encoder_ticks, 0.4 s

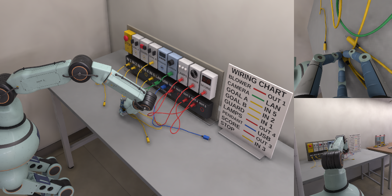R joints 32 61 58 40 94 34, 490 -159 13, -13 78 -62, 11 -61 -79, 7, tips 0 -11 144, 12 1 144, -12 2 144. Torso joints 230. Base. Camera -138 -1333 1044, 45 67 -59, 83 -56 -1
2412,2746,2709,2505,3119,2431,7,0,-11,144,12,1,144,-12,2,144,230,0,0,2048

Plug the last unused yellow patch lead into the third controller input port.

2413,2726,2721,2504,3125,2437,0,0,-8,143,3,2,141,-3,2,141,230,0,0,2048
